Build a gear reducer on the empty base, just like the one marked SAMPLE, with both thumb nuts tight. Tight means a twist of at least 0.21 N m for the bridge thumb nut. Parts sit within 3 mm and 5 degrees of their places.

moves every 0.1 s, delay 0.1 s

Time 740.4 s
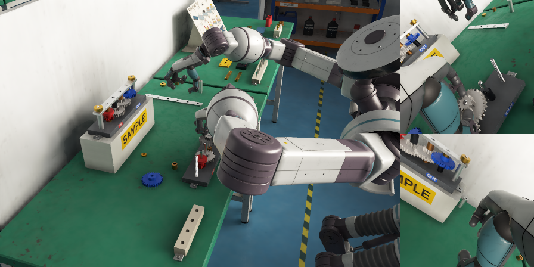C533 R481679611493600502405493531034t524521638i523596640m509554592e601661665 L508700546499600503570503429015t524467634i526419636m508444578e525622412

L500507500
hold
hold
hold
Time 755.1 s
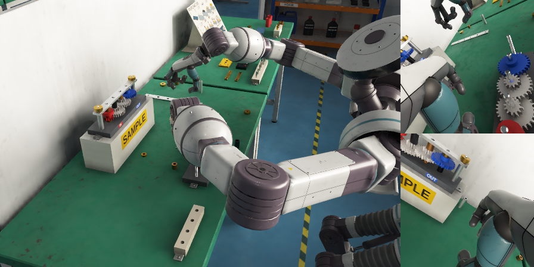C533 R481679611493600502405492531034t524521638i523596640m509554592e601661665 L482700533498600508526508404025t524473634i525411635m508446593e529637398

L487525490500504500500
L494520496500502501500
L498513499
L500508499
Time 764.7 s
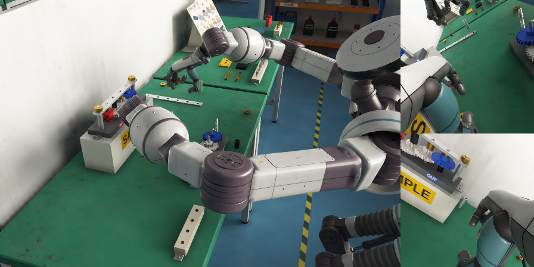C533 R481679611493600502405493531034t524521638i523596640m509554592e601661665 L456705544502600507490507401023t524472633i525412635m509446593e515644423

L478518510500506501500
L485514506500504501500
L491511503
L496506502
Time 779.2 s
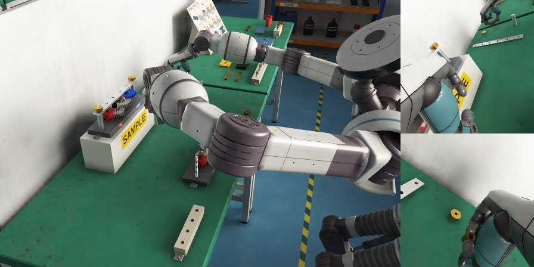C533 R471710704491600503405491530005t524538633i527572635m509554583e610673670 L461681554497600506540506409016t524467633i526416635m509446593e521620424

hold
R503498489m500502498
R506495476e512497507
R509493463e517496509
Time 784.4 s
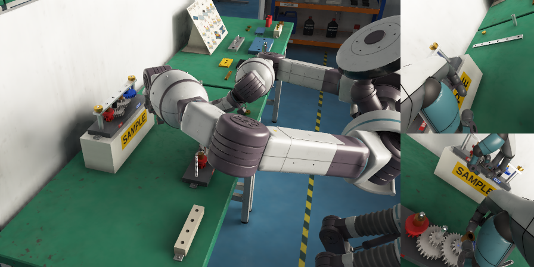C533 R507695549490599504405489531006t525537633i527572635m509556579e577668645 L461681554497600506540506409016t524467633i526416635m509446593e521620424

R501514500
R501516500
R500510501
R500506500
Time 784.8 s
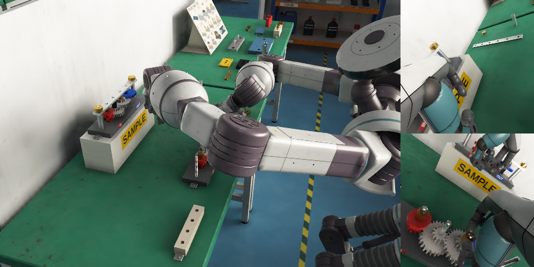C533 R507700549490599504405489531006t525537633i527572635m509556579e577671645 L461681554498600506540506409016t524467633i526416635m509446593e521620424

R500504500
R500503500
R500502500
hold
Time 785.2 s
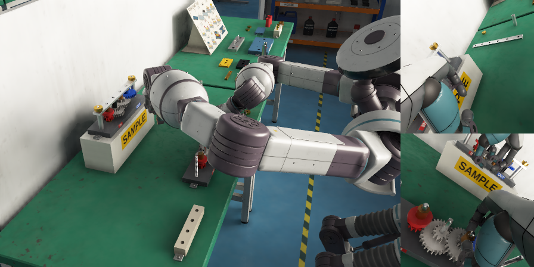C533 R507701549490599504405489531006t525537633i527572635m509556579e577672645 L461681554497600506540506409016t524467633i526416635m509446593e521620424

hold
hold
Rt500503499i500497498
R500501500t500501500i500499500
Rt500499500i500501500
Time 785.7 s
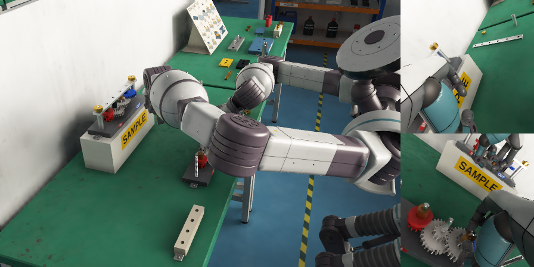C533 R507701549490599504405489531007t525537633i527572635m509556579e577672645 L461681554497600506540506409016t524467633i526416635m509446593e521620424

R500499500
R500493500t500499500i500501500e500493502
R500486502t500498500i500501500e500489502
R500476509t500495500i499505500m500500501e504485506
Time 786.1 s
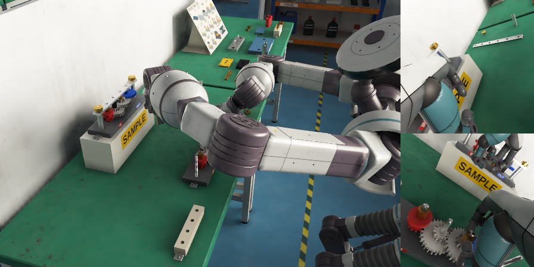C533 R507700549490599504405489531009t525536634i527574636m509556579e577672645 L461681554498600506540506409016t524467633i526416635m509446593e521620424

R499470519t500492499i499511499m500499506e510484512
R498471535t499491500i498513500m500500507e521485522
R498479548t499492501i498511500m500500507e532492531
R497488556t499497500i499506500m500500507e539497534
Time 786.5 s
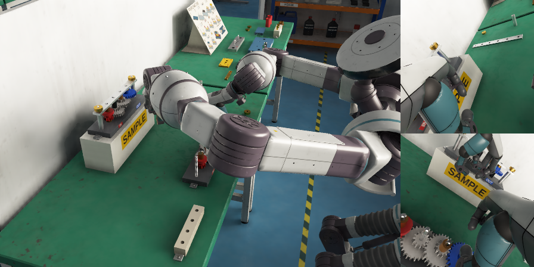C533 R507689558490599504405489531024t525527633i525586635m509555584e581665650 L461681553498600506540506409016t524467633i526416635m509446593e521620424

R497494558m500499506e541500532
R497499558t500502500m500499505e543502531
R497501558499500499500e543503528
R497502558t500501500m500500502e542503525
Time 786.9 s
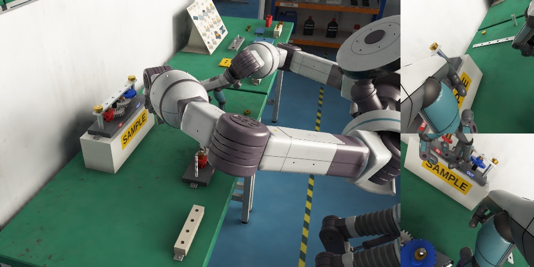C533 R505687582490599504405489530026t524525633i525590635m509554592e597665663 L461681554497600506540506409016t524467633i526416635m509446593e521620424

R497503558e540504522
R497503558e541503521
R497502558
R497502559
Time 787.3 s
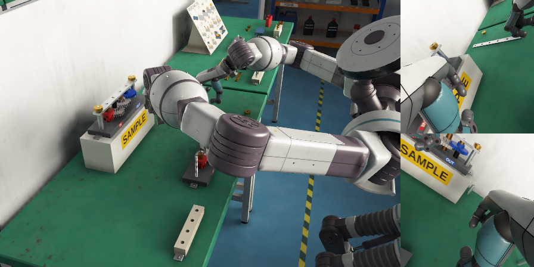C533 R504688608491600503405490530026t524526633i525590635m509555593e618666674 L461681554497600506540506409016t524467633i526416635m509446593e521620424

R498504558
R497503558e533500512
R497503558e528498509
R497503558e527499508
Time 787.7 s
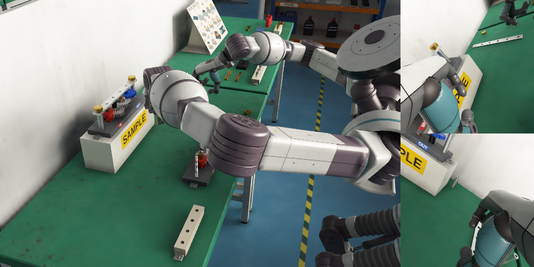C533 R503689629491600503405491530026t524526633i525590635m509555593e627667677 L461681554497600506540506409016t524467633i526416635m509446593e521620424

R497503558e523500506
R497503558e520500505
R497505558e517501504
R497506558500500500500e514502503
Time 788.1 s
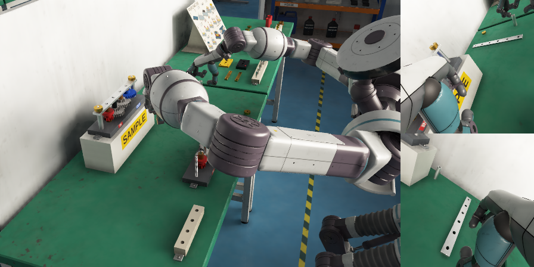C533 R502690652491600503405491530026t524526633i525590635m509555593e637667680 L461681554497600506540506409016t524467633i526416635m509446593e521620424

R497508557e511503502
R497510550e510501502
R498512541e507502501
R499512530
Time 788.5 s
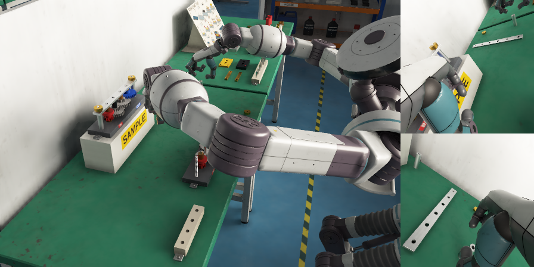C533 R501694674492600503405491530026t524526633i525590635m509555593e641667681 L461681554497600506540506409016t524467633i526416635m509446593e521620424

R499512520
R500512511
R499508505
R500504502
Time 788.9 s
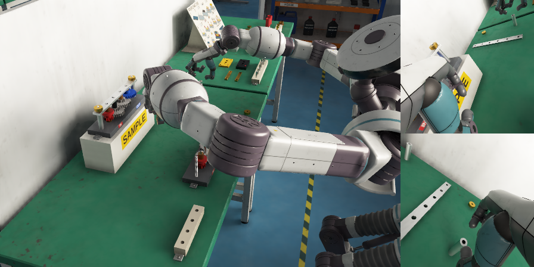C533 R501699682491600503405491530026t524526633i525590635m509555593e643669681 L461681554497600506540506409016t524467633i526416635m509446593e521620424

hold
hold
hold
R500507500t500504500i500497500
R500515500t500505500i500495500
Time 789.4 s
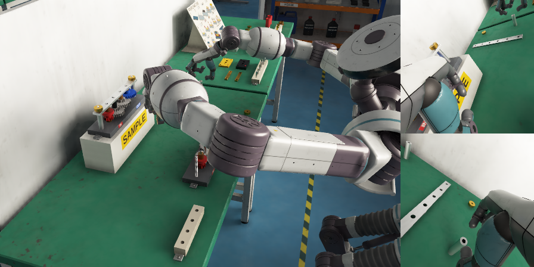C533 R501699682491600503405491530026t524526633i525590635m509555593e643669681 L461681554497600506540506409016t524467633i526416635m509446593e521620424

R500521500
R499520500t500503500i500495500
R500518500t500502500i501495500
R500514500t500502500i501495500
